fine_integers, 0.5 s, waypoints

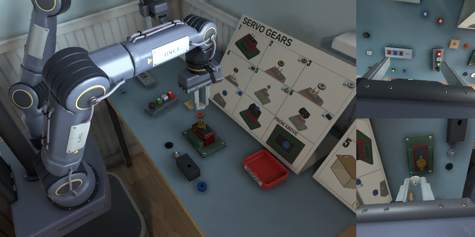R 479 -252 120, 0 0 -100, -100 1 0, 22. L 512 48 208, 0 0 -100, 0 -100 0, 110. Base. Camera 128 -775 662, 33 64 -69, 85 -53 -8
47884,-25193,12031,22136,-22278,30,2176,51182,4753,20802,-31408,-1,35,11000,0,0,0

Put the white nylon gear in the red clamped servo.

46214,-29617,10608,22104,-22269,51,1688,51185,4741,20798,-31404,-2,13,11000,-2,1,-1
